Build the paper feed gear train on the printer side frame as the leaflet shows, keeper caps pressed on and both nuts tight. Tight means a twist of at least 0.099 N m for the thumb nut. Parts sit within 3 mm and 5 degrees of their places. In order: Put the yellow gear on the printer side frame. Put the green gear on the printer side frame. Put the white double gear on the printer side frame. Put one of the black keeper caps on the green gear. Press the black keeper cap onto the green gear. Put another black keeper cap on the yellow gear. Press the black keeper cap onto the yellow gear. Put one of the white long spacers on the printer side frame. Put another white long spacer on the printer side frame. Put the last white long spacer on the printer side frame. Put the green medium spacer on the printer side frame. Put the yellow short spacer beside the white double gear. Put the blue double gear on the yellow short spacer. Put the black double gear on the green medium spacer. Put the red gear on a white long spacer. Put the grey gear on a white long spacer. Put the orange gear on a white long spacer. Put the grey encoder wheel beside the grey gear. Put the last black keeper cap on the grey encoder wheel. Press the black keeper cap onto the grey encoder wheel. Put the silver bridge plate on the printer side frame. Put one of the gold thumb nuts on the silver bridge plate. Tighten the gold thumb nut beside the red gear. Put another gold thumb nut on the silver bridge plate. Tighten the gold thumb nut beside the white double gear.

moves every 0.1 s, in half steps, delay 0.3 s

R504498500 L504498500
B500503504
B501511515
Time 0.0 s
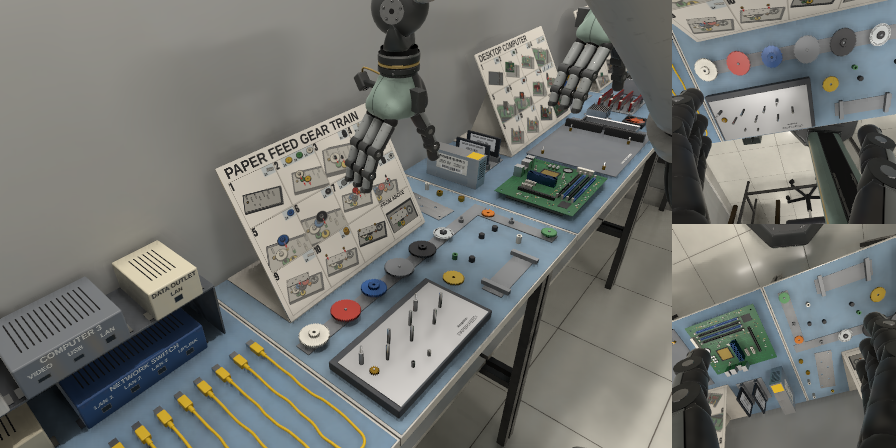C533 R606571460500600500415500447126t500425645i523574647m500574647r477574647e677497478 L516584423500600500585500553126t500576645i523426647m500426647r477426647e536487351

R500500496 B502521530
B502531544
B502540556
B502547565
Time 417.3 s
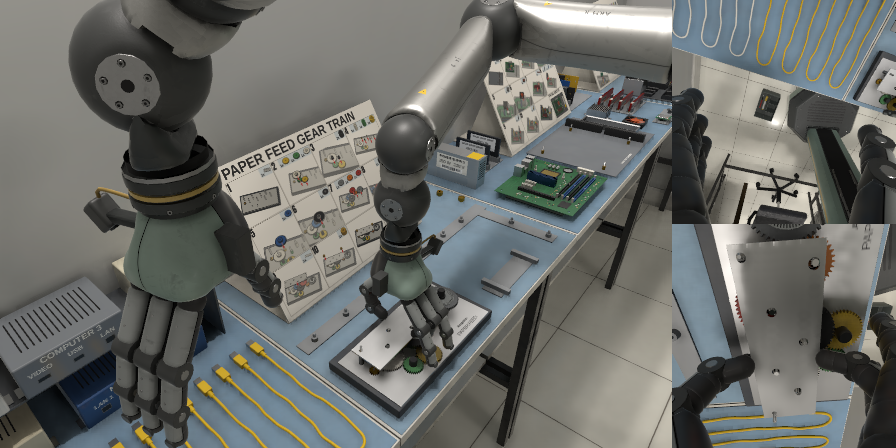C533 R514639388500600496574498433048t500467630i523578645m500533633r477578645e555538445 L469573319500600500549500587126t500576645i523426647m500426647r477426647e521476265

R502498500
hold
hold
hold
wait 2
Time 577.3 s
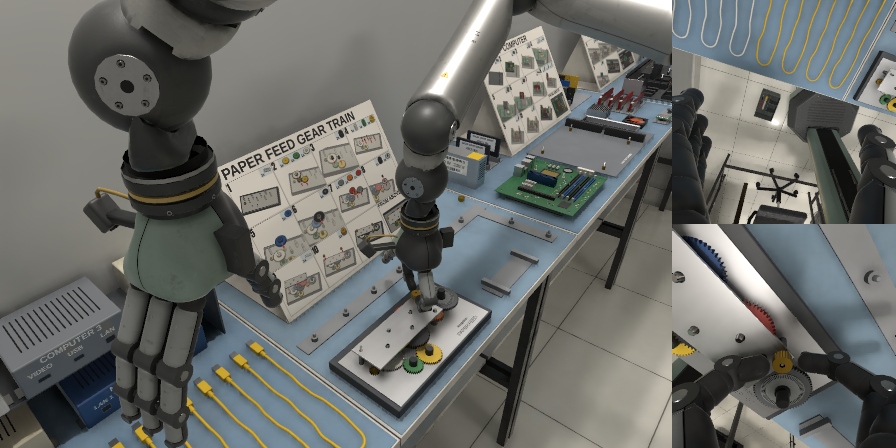C533 R524639406500600500472500596021t500480629i523603629m500519631r477603629e563522451 L469573319500600500549500587126t500576645i523426647m500426647r477426647e521476265

hold
hold
R500500502t500501500m500498500
R498502502t500504500m500495500
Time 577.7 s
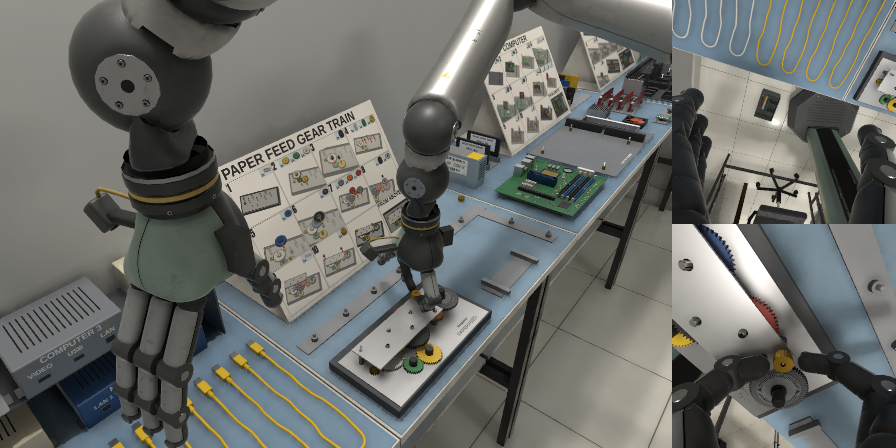C533 R524639406500600500469500595021t500480629i523603629m500519631r477603629e563521450 L469573319500600500549500587126t500576645i523426647m500426647r477426647e521476265

Rm500495500
Rt500504500m500495500
Rt500499500m500495500
Rt500498500m500495500
Rt500502499i500499501m500496498
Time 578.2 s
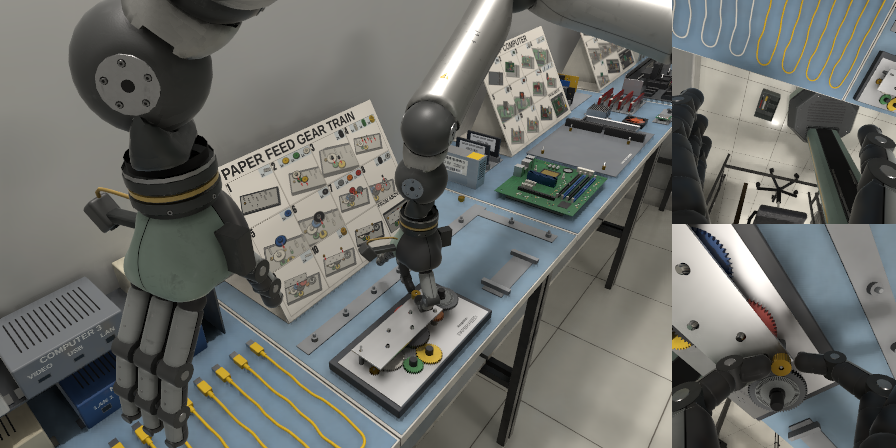C533 R523640406500600500469500595016t500482629i523603629m500515631r477603629e562522450 L469573319500600500549500587126t500576645i523426647m500426647r477426647e521476265

Rt500508496i500497503m500489493r500497502
Rt500513493i500494505m500483488r500494505
Rt500513492i500494505m500482487r500494505
Rt500513493i500494505m500481488r500494505
Ri500494505r500494505
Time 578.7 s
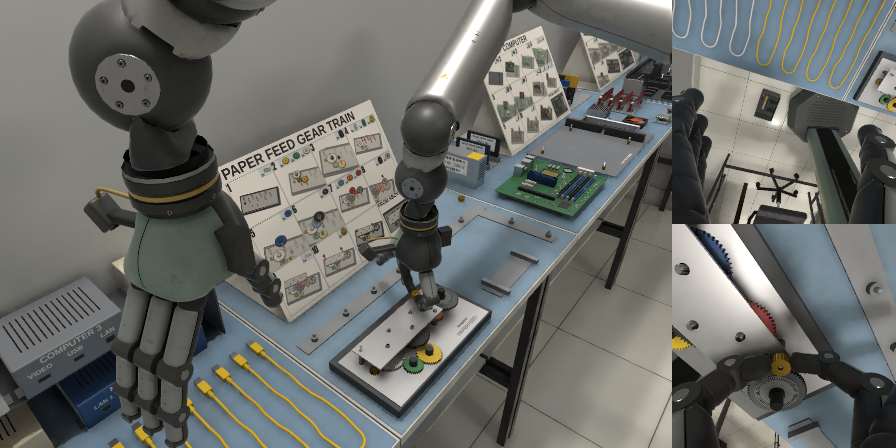C533 R523640406500600500469500595011t500483629i523601630m500511630r477601631e562522450 L469573319500600500549500587126t500576645i523426647m500426647r477426647e521476265

Ri500493505r500493505
Ri500493505r500493505
Ri500493504
Ri500493504r500495503
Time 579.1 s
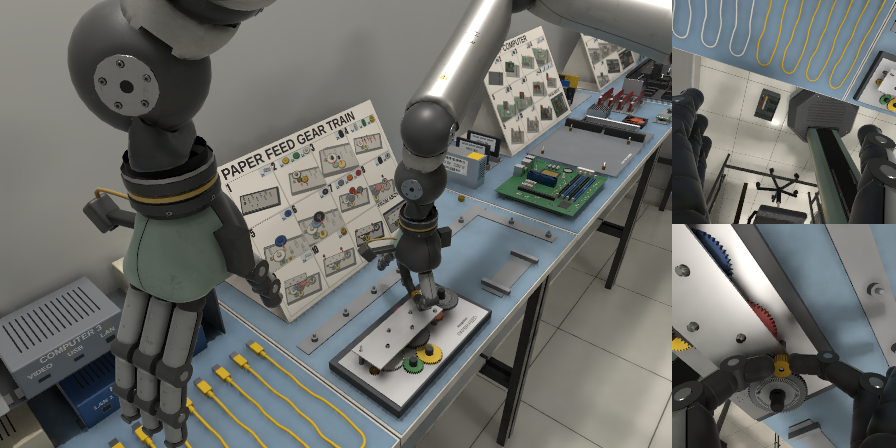C533 R523640406500600500469500595009t500484628i523594636m500511630r477594636e562522450 L468573319500600500549500587126t500576645i523426647m500426647r477426647e521476265

Ri500493504r500497502
Ri500493504
Rr500498501
R504498502500502500500r500499500
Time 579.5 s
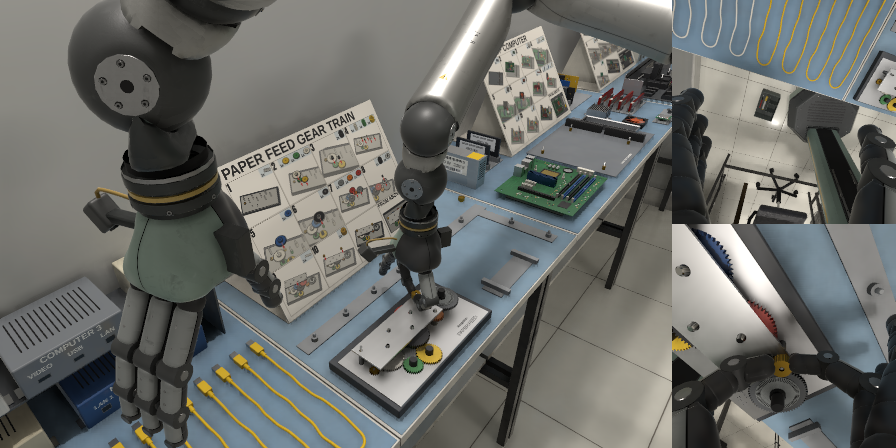C533 R523640406500600500469500595009t500484628i523587641m500511630r477588640e562522450 L468573319500600500549500587126t500576645i523426647m500426647r477426647e521476265

R504498502500506500500
R504498502500508500500r500498501
R504498502500508500500r500496502
R504498502500508500500
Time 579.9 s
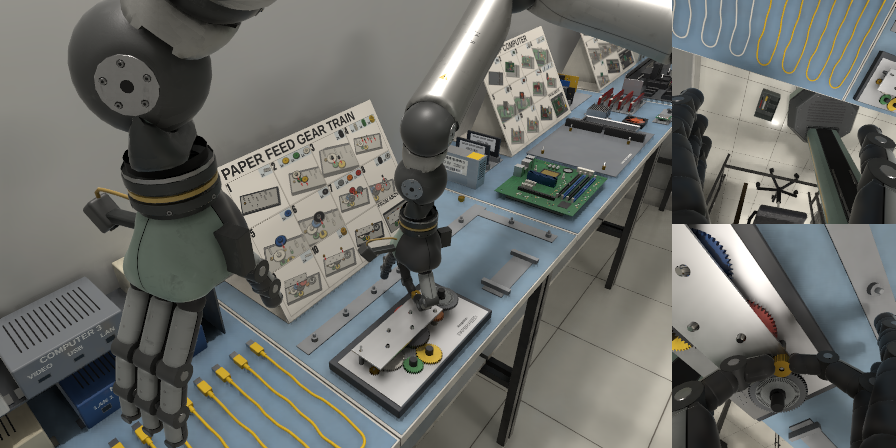C533 R523640406500600500470500595009t500484628i523581644m500511630r477585642e562522450 L469573319500600500549500587126t500576645i523426647m500426647r477426647e521476265

R504498502498508500500
R504498502498508502500r500497501
R502498502500508502500
R502498500500508500500
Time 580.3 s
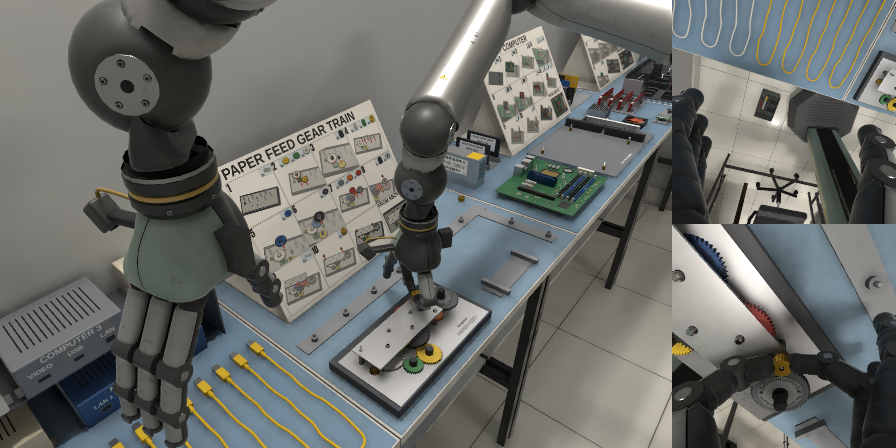C533 R523640406500600500477500597009t500484628i523580645m500511630r477582644e562523451 L469573319500600500549500587126t500576645i523426647m500426647r477426647e521476265

R502498500500508500500r500498501
R502498500500508500500t500511494i500499500m500483490
R504498500500508500500t500507496m500489494r500497501
R504498500500508500500t500506497i500498500m500492496
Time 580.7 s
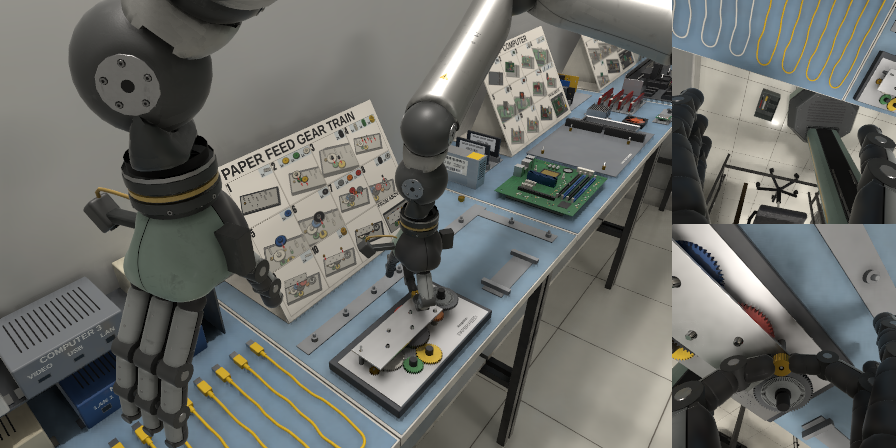C533 R523640406500600500482500598009t500484628i523580645m500511630r477579645e563523451 L469573319500600500549500587126t500576645i523426647m500426647r477426647e521476265

R502498500500508500500i500498501r500499500
R502498500500508502500r500501500
R502498500500508502500
R502498502498508500500
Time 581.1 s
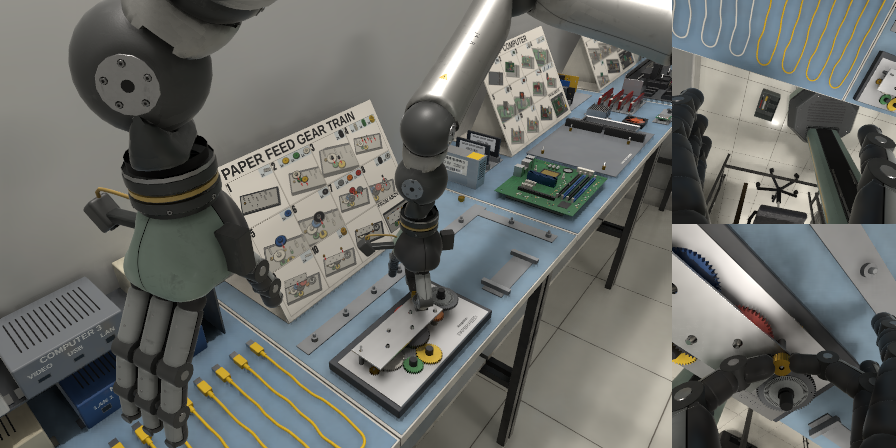C533 R523640406500600500489500599009t500484628i523578645m500511630r477576646e563523451 L469573319500600500549500587126t500576645i523426647m500426647r477426647e521476265

R502498502498508500500
R502498502500508500500
R502498500500508500500
hold
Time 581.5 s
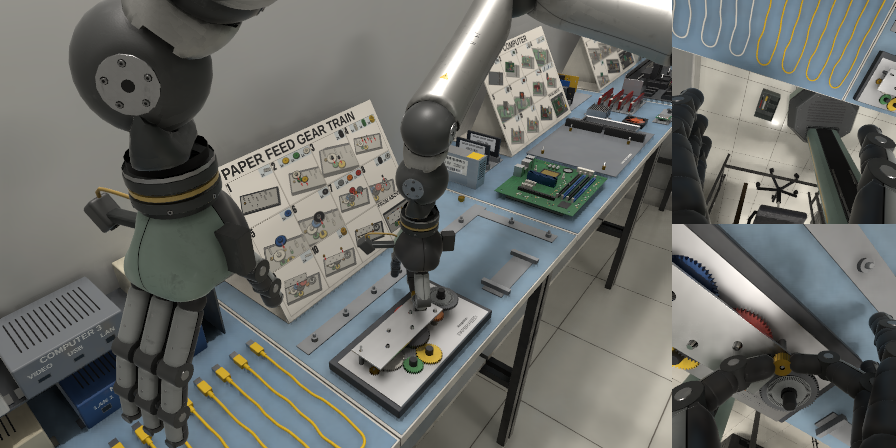C533 R523640406500600500494500600010t500484628i523577646m500511630r477577645e563524451 L469573319500600500549500587126t500576645i523426647m500426647r477426647e521476265

Rm500490495
Rt500508496i500501499m500488494
Rt500509495m500486492
Rt500511494m500483490
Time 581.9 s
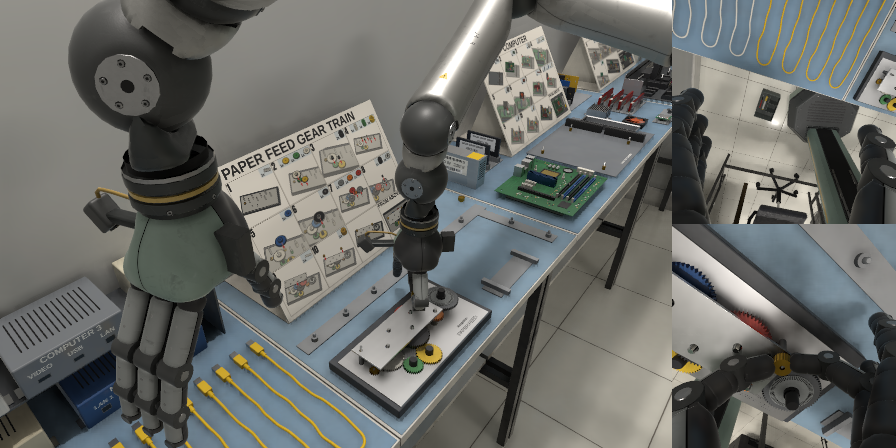C533 R523640406500600500499500600010t500484628i523577646m500511630r477577646e563524452 L469573319500600500549500587126t500576645i523426647m500426647r477426647e521476265

Rt500512493m500481488
hold
Rm500481488
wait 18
Rt500513492m500480487
hold
hold
R504498502500504500500
R504498502500506500500
R504498502500506500500
R504498502500508500500
R504498500500508500500
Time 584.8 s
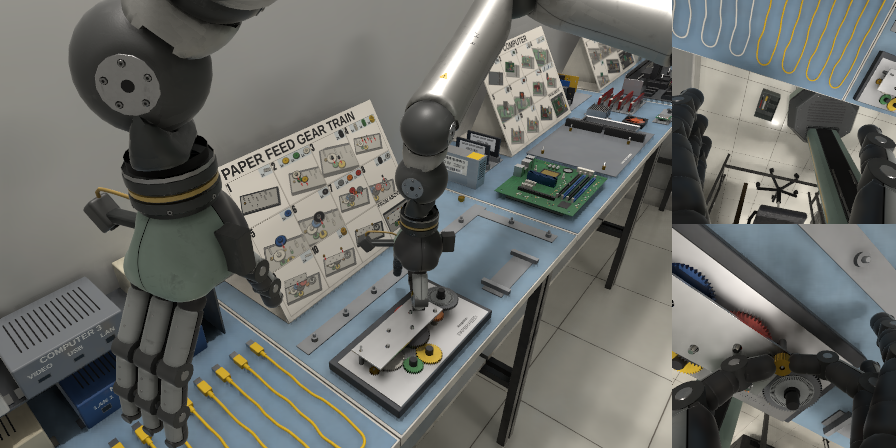C533 R523640406500600500500500600008t500485628i523578645m500511630r477577646e563524452 L469573319500600500549500587126t500576645i523426647m500426647r477426647e521476265

R504498500500508500500
R504498502500508500500
R504498502500506500500
R504498502500508500500
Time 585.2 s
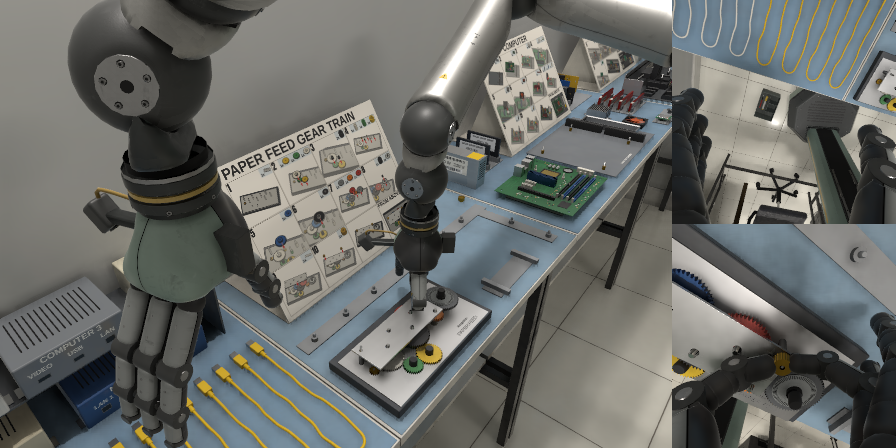C533 R523640406500600500506500600008t500485628i523578645m500511630r477577646e563525452 L468573319500600500549500587126t500576645i523426647m500426647r477426647e521476265

R504498502500508500500
R504498502500508502500
R502498500500508502500
hold
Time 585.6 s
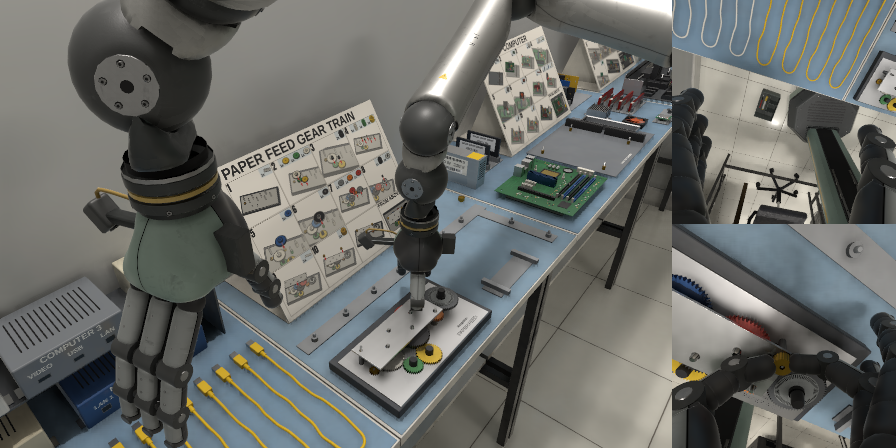C533 R523640406500600500511500599008t500485628i523578645m500511630r477577646e563525452 L469573319500600500549500587126t500576645i523426647m500426647r477426647e521476265

hold
hold
hold
hold
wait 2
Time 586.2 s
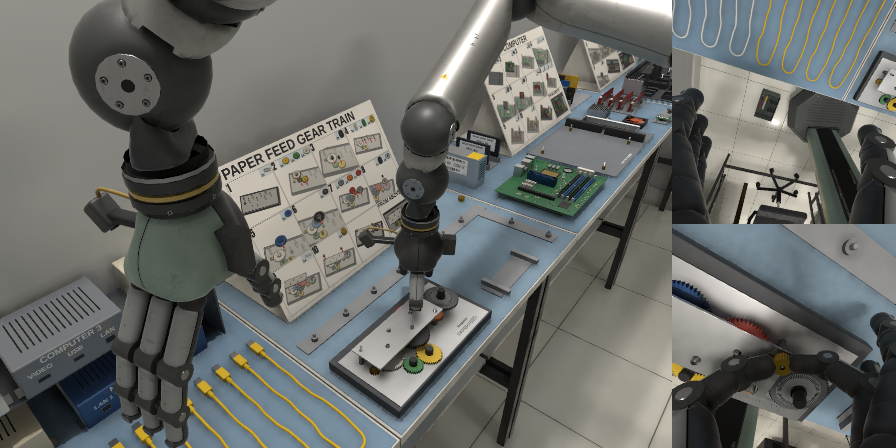C533 R523640406500600500514500599009t500485628i523578645m500511630r477577646e563525452 L469573319500600500549500587126t500576645i523426647m500426647r477426647e521476265

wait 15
Rt500512492m500481488
Rt500506496m500490495
Rt500499500m500499500
Rm500499500
Rt500499500m500500499
R504500502m500500499
Rt500499499m500501499
Rt500495500i500503499m500505499r500503499
Rt500492501i500512493m500509500r500514492
Rt500493500i500514492r500515491
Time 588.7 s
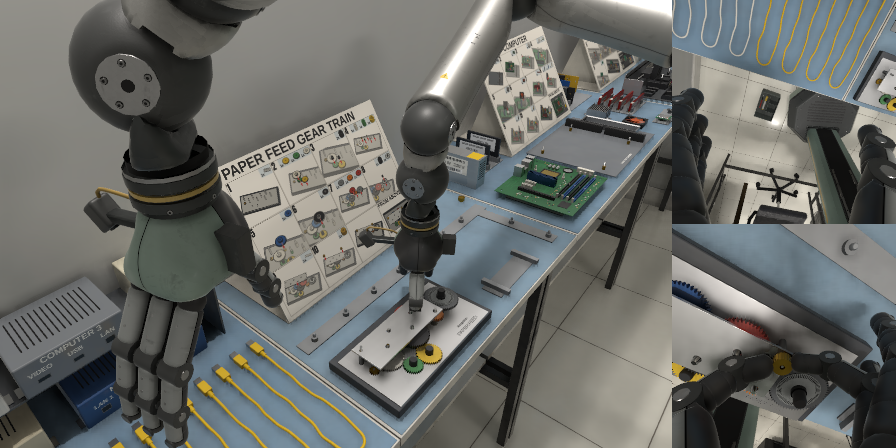C533 R523640406500600500515500599013t500482629i523578645m500513630r477577646e563525452 L469573319500600500549500587126t500576645i523426647m500426647r477426647e521476265

Rt500497500i500514492m500504500r500514492
Ri500511493m500501500r500513491
Rt500502500i500510493r500510492
R502496500i500508494r500507494
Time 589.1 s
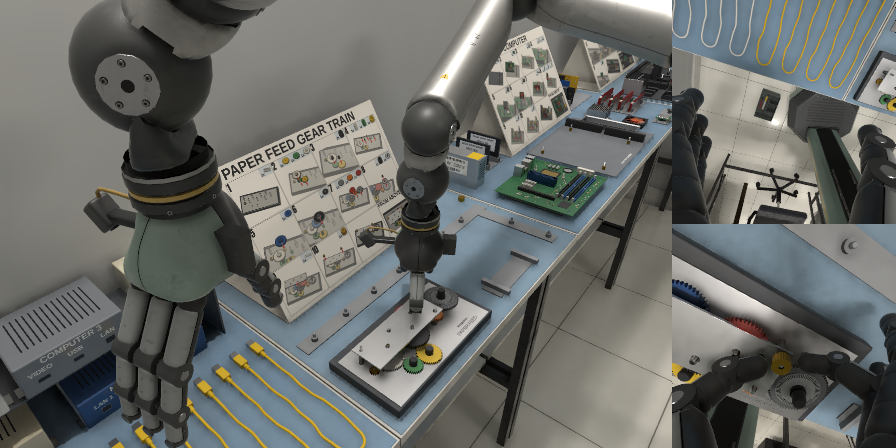C533 R524640406500600500515500599025t500477629i523587640m500520630r477587640e563525453 L469573319500600500549500587126t500576645i523426647m500426647r477426647e521476265

R502494500
R502488500
R502484500
R502478500i500502498r500501499
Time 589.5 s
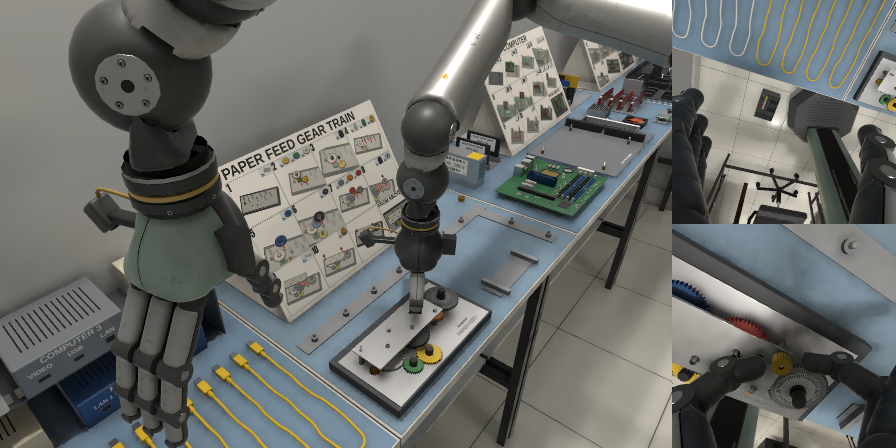C533 R524639406500600500515500599026t500477628i523600631m500521630r477600631e563525452 L469573319500600500549500587126t500576645i523426647m500426647r477426647e521476265

R502474500
R506472506
R513472515
R518478525
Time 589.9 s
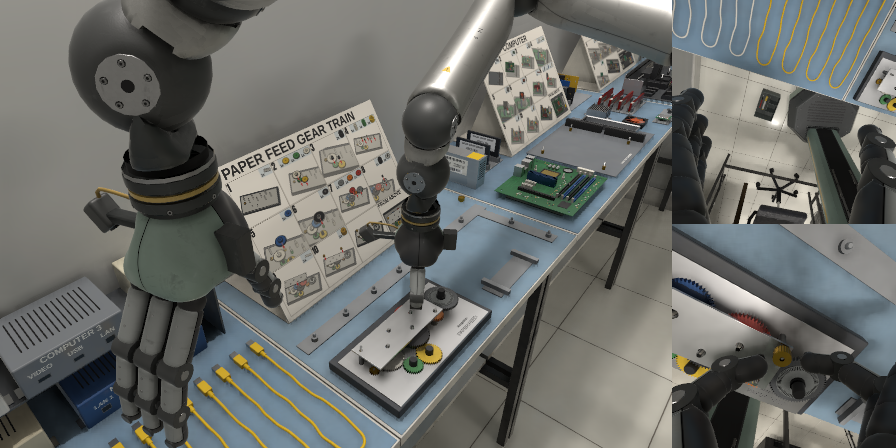C533 R524636406500600500515500599025t500478628i523601631m500521630r477602630e565522453 L469573319500600500549500587126t500576645i523426647m500426647r477426647e521476265

R522486533500502500500
R526492536500508498500
R526494538500514500500
R526496538500520500500e534496526
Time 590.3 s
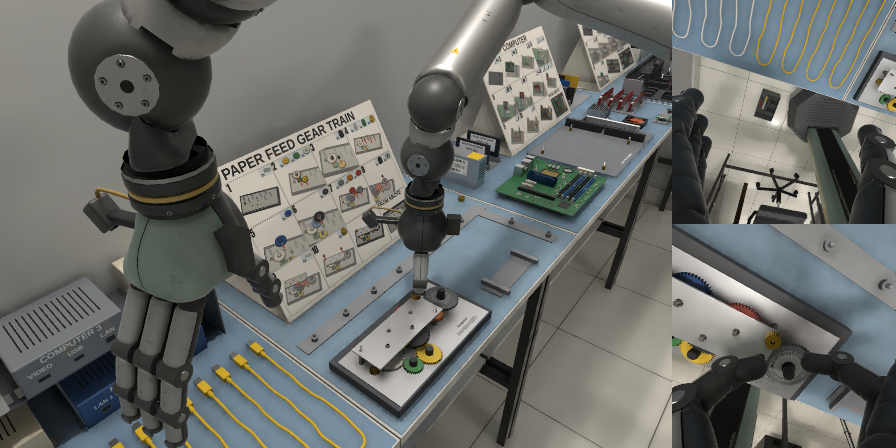C533 R525631409499600500515500599025t500478629i523601631m500521630r477602629e568520455 L469573319500600500549500587126t500576645i523426647m500426647r477426647e521476265

R527498540500526500500e534496526
R528498538500530500500
R528498536500532500500
R528500536500534500500
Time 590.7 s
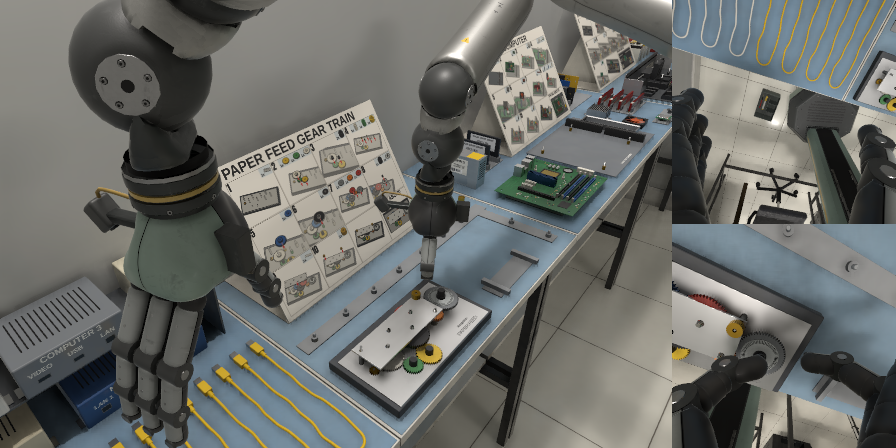C533 R531630418500600500527500596025t500478629i523601631m500521630r477602629e577519463 L469573319500600500549500587126t500576645i523426647m500426647r477426647e521476265

R526500536502536500500
R526500538502536498500
R526498538500536498500
R526498538500534500500
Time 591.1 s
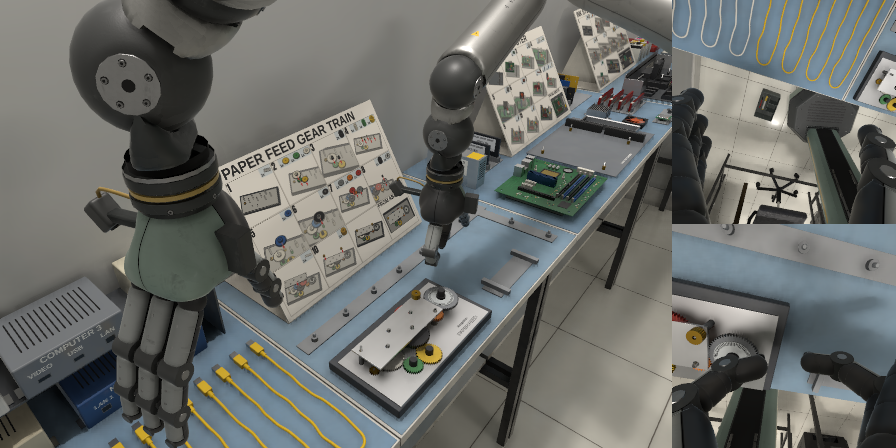C533 R536630425500600500546500589025t500478629i523601631m500521630r477602629e583519467 L469573319500600500549500587126t500576645i523426647m500426647r477426647e521476265

R526498538500534500500
R526498536500534500500
R524496537502536500500
R524498537502536498500e531500512
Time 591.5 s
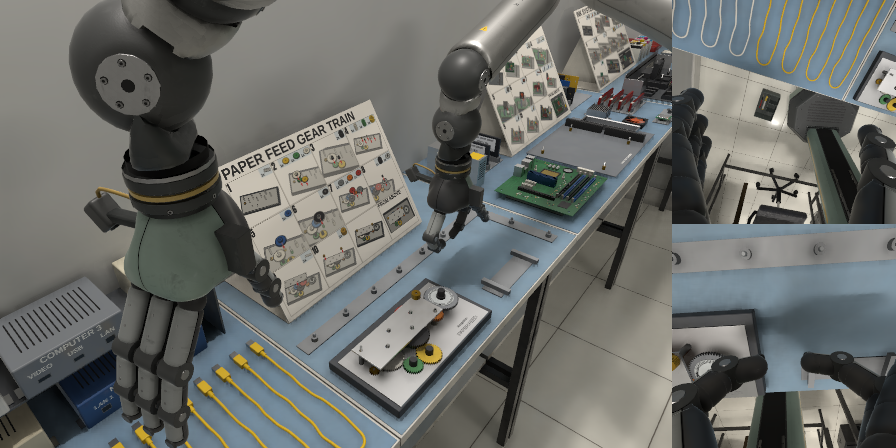C533 R542630433501600500568499573025t500478629i523601631m500521630r477602629e592521472 L469573319500600500549500587126t500576645i523426647m500426647r477426647e521476265

R522500537500534498500
R522500539500534500500
R523500543500536500500
R523500543502536500500
